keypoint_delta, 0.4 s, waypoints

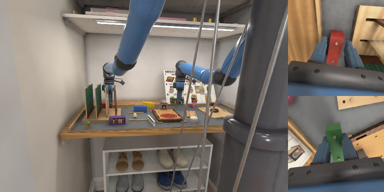R 243 245 999, 0 100 0, -19 0 -98, 29. L -227 271 995, -1 100 0, 1 0 -100, 41. Base. Camera 328, 1 22 98, 100 -2 0

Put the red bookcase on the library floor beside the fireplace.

R486498479513501489488501508 L497515500500501500500501500 B500500500
